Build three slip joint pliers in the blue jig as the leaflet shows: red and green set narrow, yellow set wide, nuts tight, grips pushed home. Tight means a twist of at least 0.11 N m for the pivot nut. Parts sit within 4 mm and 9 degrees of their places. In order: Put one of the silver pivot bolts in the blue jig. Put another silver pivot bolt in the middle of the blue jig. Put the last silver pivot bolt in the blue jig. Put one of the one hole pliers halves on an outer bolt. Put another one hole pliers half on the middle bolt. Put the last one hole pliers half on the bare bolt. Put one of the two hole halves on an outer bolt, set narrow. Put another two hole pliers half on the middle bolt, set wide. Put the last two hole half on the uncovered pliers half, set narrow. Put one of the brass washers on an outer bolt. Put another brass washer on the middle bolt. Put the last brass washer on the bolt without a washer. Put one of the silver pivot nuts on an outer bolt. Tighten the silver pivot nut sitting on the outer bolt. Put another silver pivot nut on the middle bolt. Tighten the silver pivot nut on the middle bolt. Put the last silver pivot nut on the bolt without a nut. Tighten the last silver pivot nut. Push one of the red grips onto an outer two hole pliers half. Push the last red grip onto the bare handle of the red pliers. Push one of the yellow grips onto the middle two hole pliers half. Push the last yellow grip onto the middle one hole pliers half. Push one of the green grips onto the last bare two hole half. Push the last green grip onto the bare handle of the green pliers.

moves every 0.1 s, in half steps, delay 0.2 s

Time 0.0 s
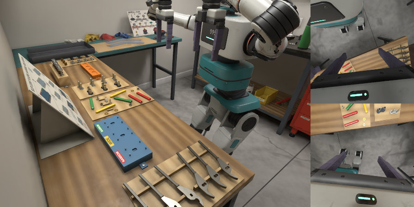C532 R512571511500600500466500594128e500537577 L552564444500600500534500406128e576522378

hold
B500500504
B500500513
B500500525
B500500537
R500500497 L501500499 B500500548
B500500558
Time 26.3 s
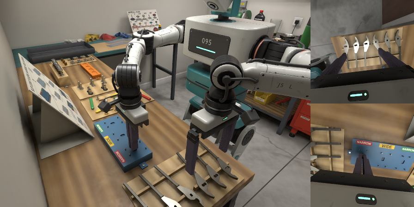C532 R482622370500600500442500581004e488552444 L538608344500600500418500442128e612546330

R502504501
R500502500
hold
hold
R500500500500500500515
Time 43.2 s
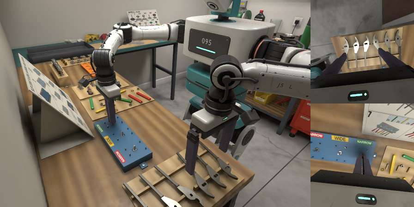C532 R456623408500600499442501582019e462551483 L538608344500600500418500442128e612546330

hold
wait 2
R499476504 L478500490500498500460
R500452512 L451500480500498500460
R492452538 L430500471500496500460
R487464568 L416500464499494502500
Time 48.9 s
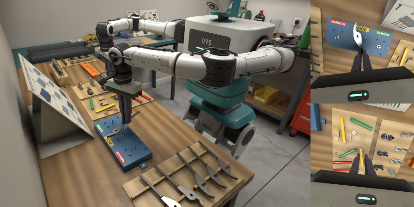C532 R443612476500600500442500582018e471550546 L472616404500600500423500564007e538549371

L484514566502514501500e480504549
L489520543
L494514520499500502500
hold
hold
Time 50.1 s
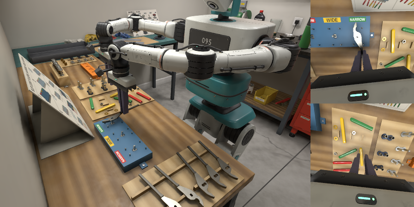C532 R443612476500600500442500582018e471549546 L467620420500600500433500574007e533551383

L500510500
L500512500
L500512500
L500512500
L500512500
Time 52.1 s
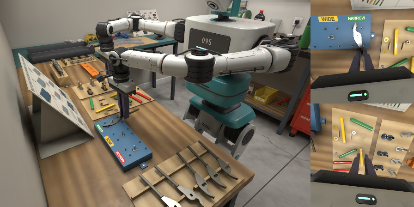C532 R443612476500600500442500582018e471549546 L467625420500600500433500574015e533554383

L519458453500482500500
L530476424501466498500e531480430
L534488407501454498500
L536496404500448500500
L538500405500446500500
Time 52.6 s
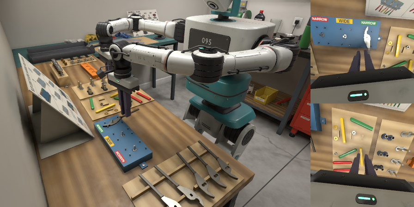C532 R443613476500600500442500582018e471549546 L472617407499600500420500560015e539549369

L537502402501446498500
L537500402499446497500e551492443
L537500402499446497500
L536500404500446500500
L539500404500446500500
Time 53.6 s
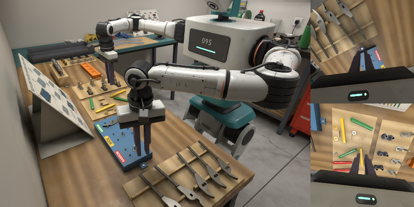C532 R443612476500600500442500582018e471549546 L493616353500600500408500460015e568548340

L530510421498462499500e529502485
L524520441498476499500
L515526462500490500500
L506518480
hold
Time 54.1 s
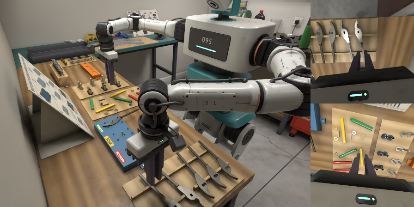C532 R444612476500600500442500582018e471549546 L501620332500600500427500431015e576550336

hold
hold
hold
L502514504
L504526505498502499500
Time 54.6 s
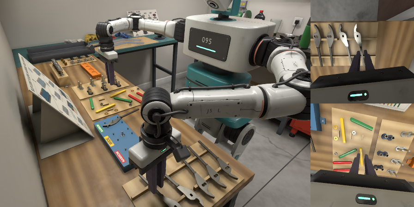C532 R443612476500600500442500582018e471549546 L501621331500600500427500431015e576551336

L503530502
L502526501500502500500
L500516500
hold
hold
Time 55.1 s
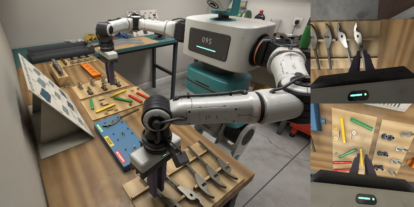C532 R443612476500600500442500582018e471549546 L502628331500600500426500432015e576554336

hold
L500500500500500500485
hold
hold
hold
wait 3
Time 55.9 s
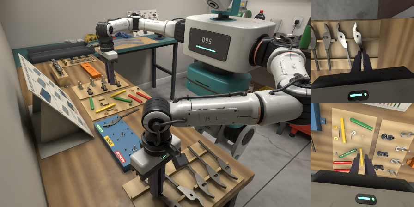C532 R443612476500600500442500582018e471549546 L502628331500600500426500432007e576554336

hold
L499472504500502500500
L497444512500508500500
L487442542500530500500
L478458574500552500500e478474512
Re499500497 L472476591500564500500
L470490597501572498500
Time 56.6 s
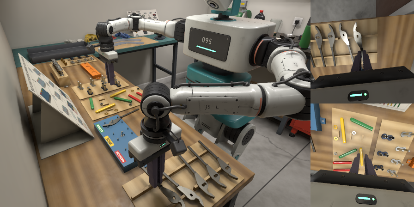C532 R444613476500600500442500582018e471549546 L499617341500600499413499451007e574549337

L470496602503574499500
L470500602502572501500
L470500602500572500500
L470500602500574500500
L469500604502574501500e446498543
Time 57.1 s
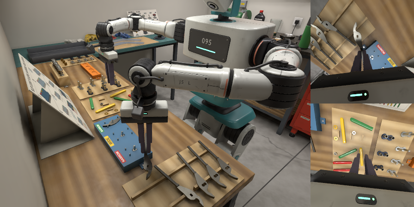C532 R443612476500600500442500582018e471549546 L491616369500600500402500519007e561548344

L470500602502570501500e448494547
L471502596502560501500
L473504585500546500500
L480512563500526500500
L488520540
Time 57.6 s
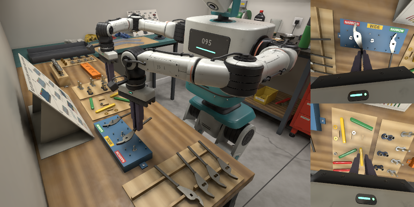C532 R443612476500600500442500582018e471549546 L483616394500600500428500569007e547548358

L495516518
L498504506
hold
hold
L498502499
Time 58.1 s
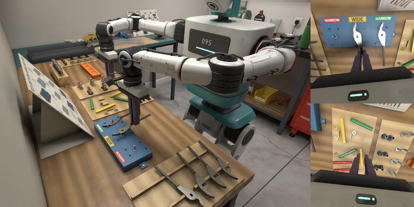C532 R443612476500600500442500582018e471549546 L481619402500600500433500574007e544550361

L497504501
L497504501
L500506500
L500510500
L500512500
L500512500
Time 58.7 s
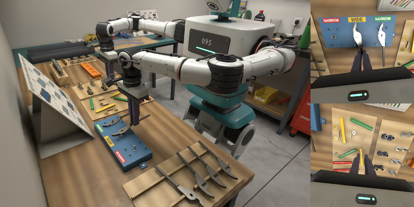C532 R443612476500600500442500582018e471549546 L481621402500600500433500574007e544551361

L500512500
L500512500
L500510500
L500506500
hold
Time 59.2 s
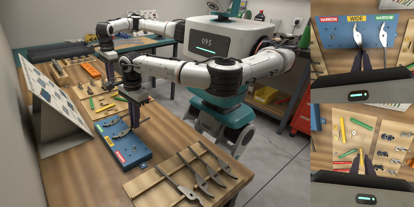C532 R443612476500600500442500582018e471549546 L480624402500600500433500574007e544553361

hold
L500502500500500500514
L500502500500500500508
hold
hold
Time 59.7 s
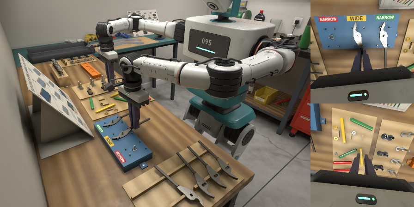C532 R443612476500600500442500582018e471549546 L480625402500600500433500574021e544553361

hold
hold
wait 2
L503474495500498500500
L510454485500492500500
L524458456500472500500e531474463
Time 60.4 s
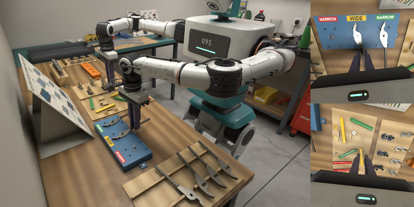C532 R443612476500600500442500582018e471549546 L481623401500600500432500574015e544552361

L537476429500452500500e547480447
L544490414500438500500e558490440
L548496412501432498500e564496442
L548498412501430498500e562496449
L547500413500430500500e563496455
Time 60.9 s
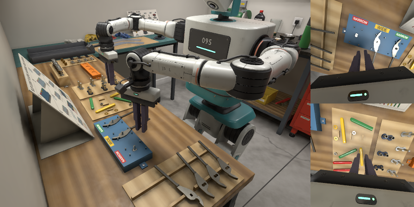C532 R443612476500600500442500582018e471548546 L491616382499600500406499535015e558548347

L547500413498432499500
L547500413499432497500
L548500412501430498500
L547502413500432500500
L543506418498438499500e556496479
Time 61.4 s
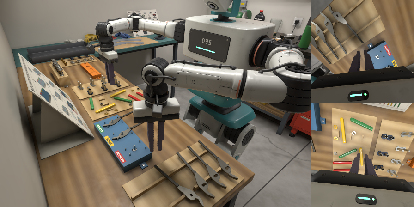C532 R443612476500600500442500582018e471549546 L505616355499600500407499462015e576548336

L540512428498446499500
L529518445498464499500
L520524463499482497500
L509518482
L503508495500500500500
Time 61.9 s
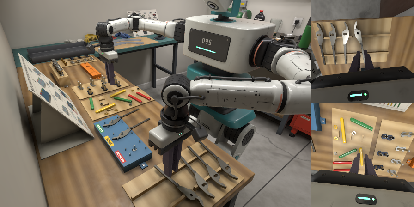C532 R444612476500600500442500582018e471549546 L513620340500600500426500432015e588549332

L500500500
hold
hold
hold
L500514500
L502528501
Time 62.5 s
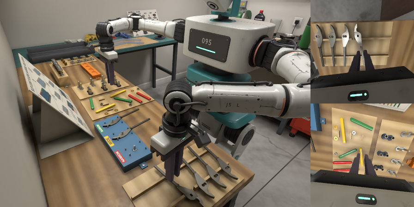C532 R443612476500600500442500582018e471549546 L513621340500600500426500432015e588550332

L502532501
L500526500
L500514500
L500504500
hold
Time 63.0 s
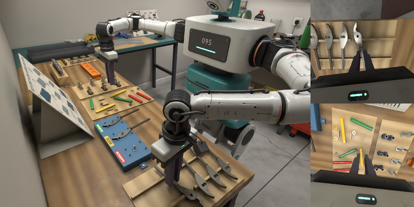C532 R443612476500600500442500582018e471549546 L514628340500600500426500432015e588553332

hold
L500500500500500500485
hold
hold
hold
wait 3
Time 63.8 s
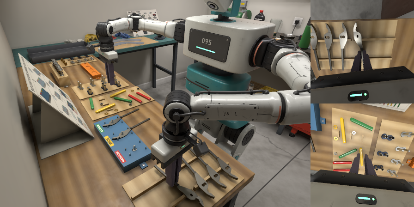C532 R443612476500600500442500582018e471549546 L514628340500600500426500432007e588553332

hold
L499474502500504500500
L496450507500512500500
L489448524500534500500
L481460545500556500500e476476508
L474472555500566500500
L473484556500568500500
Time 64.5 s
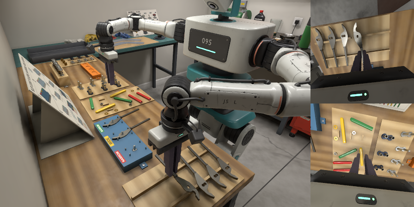C532 R444612476500600500442500582018e471549546 L511618345500600500412500453007e585548333

L474494559500568500500
L474498559500568500500
L474500559500568500500
L471500560502568501500e459496519
L471500560502568501500
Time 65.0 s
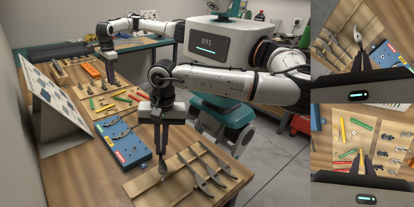C532 R443612476500600500442500582018e471549546 L504616361500600499402500518007e575548337

L474500559500568500500
L472502561500562500500
L472504561502552501500
L478514548502530501500
L485520531
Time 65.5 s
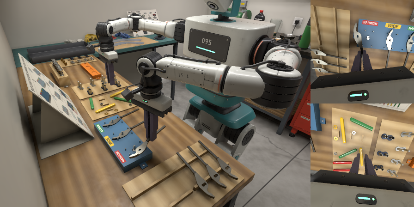C532 R443613476500600500442500582018e471549546 L495617380500600500431500573007e563549343

L493514515
L498504503499500502500
L500500500
L500500500500500500500
hold
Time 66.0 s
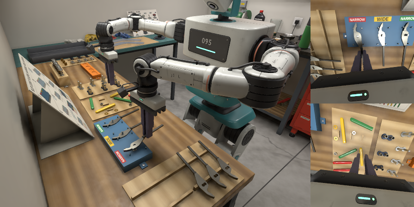C532 R443612476500600500442500582018e471549546 L494619383499600500433499574007e560550345

L500500500499500502500
L500502500496500502500
L498504499496500502500
L498506499
L500510500e500500500
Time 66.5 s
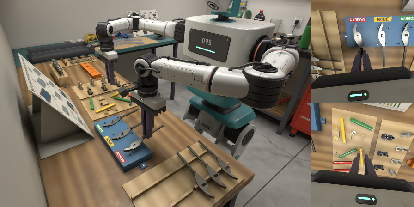C532 R443612476500600500442500582018e471549546 L494620383498600498433500574007e560550345

L502512501e500500500
L500512500e500502500
L500512500
L500512500
L500510500
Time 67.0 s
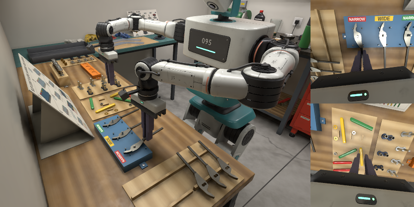C532 R443612476500600500442500582018e471549546 L494623383498600498433500574007e560551345

L500506500
hold
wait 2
L500502500501500498515
L500502500501500498508
hold
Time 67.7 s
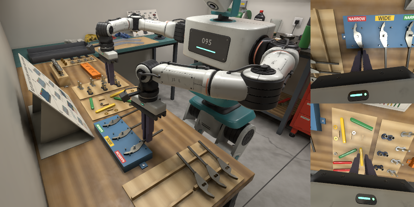C532 R443612476500600500442500582018e471549546 L494625383497600497433500574007e560552345

hold
hold
hold
hold
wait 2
L504478498500498500500
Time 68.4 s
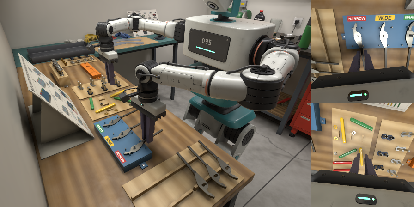C532 R443612476500600500442500582018e471549546 L494625383498600498433500574015e559552346

L511456490500490500500
L529460474502468501500
L549476458501448498500
L559488450501438498500e558488466
L559494450501436498500
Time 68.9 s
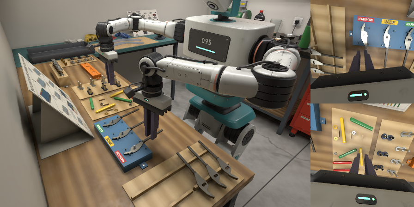C532 R443612476500600500442500582018e471549546 L500617377498600498417500556015e566549341

L559498450501436498500
L559500450501436498500
L559502450501434498500
L559502450501434498500
L556506451501438498500e570498484
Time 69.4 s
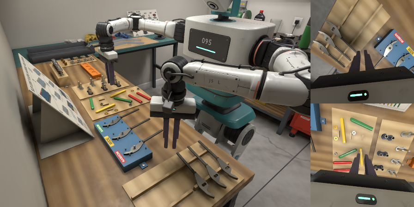C532 R443612476500600500442500582018e471549546 L516616363499600499400499497015e585548333

L551512454501444498500
L539520466501460498500
L527524477500478500500
L515516488500490500500
hold
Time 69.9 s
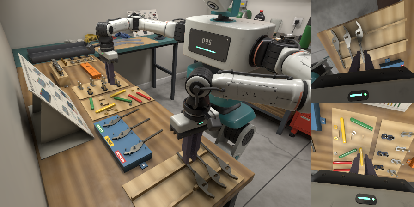C532 R443612476500600500442500582018e471549546 L529620352499600500411500454015e601550330

hold
hold
L499514497
L501528496
L501532498
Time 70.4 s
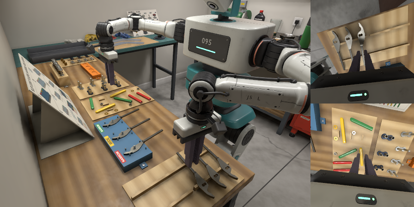C532 R443612476500600500442500582018e471549546 L529623351500600500412500453015e601551330

L500526500500498500500
L500514500
L500504500
hold
hold
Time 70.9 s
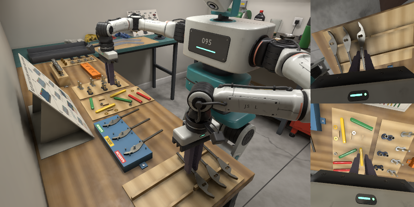C532 R443612476500600500442500582018e471549546 L530628351500600500412500452015e601553330

L500500500500500500485
hold
hold
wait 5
L498472503500502500500
L491444511500508500500
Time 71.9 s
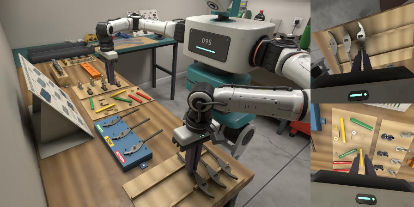C532 R443612476500600500442500582018e471549546 L530628351500600500412500452007e601553330

L470444531500524500500e461474505
L448458554500542500500e434476510
L434476569500554500500e411482519
L428490577500560500500
L426498581500564500500
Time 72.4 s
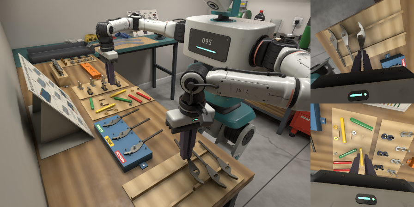C532 R443612476500600500442500582018e471548546 L521616360500600500403500474007e588547332

L424498580501566503500
L427500579501564503500
L427500579501564503500
L424500580501564503500e419500559
L424500580501564503500e420498568
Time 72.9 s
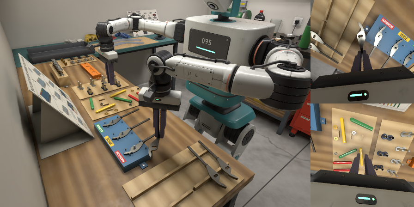C532 R443612476500600500442500582018e471549546 L501616383501600500407501536007e562548344

L427500579499564502500e426502574
L428502577499562502500e432502580
L430504574501548503500e441502581
L437506564501532503500
L454516544501518503500
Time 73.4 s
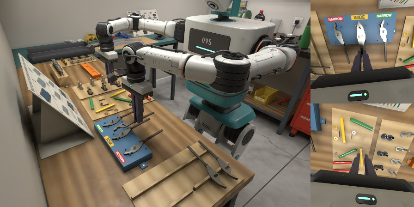C532 R443613476500600500442500582018e471549546 L480616405501600500444501583007e541548366

L471524526
L486518510
L496506502
hold
hold
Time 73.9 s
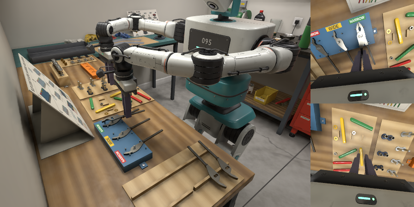C532 R443612476500600500442500582018e471549546 L472620414500600500454500589007e536551375

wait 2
L500502500
L500504500
L500506500
L500510500
L500512500
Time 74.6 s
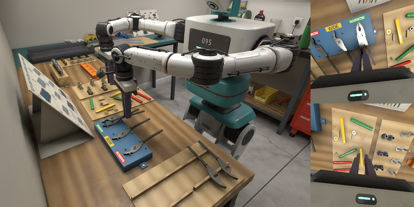C532 R443612476500600500442500582018e471549546 L472621414500600500453500588007e536552375

L502512501
L502512501
hold
L501504498
hold
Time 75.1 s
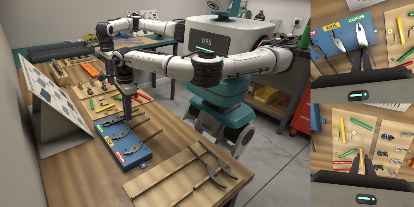C532 R443612476500600500442500582018e471549546 L472624414499600500453500588007e536553375

L498502499
L498502499
L498502499
L498500499
hold
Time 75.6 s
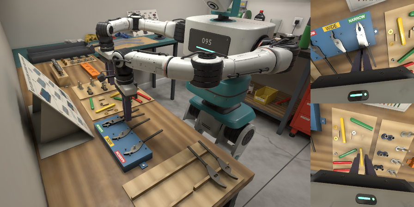C532 R443613476500600500442500582018e471549546 L472625414500600500453500588007e536554375

hold
L500502500
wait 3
L500500500500500500514
L500500500500500500508
hold
hold
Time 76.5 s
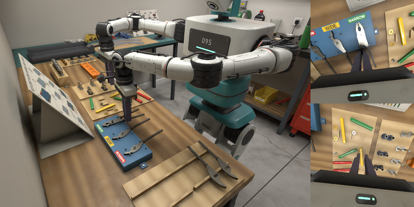C532 R443612476500600500442500582018e471549546 L471625414500600500453500588007e536554375

hold
hold
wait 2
L505474496500498500500
L514452490500494500500
L537456472500478500500e526468453
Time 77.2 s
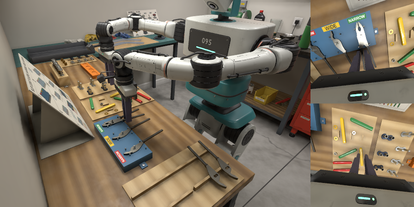C532 R443613476500600500442500582018e471549546 L472623414500600500453500588015e536553374

L564474453501460498500
L577488440501448498500
L582496439501442498500
L585500438499440497500
L585500439499438497500e573490431
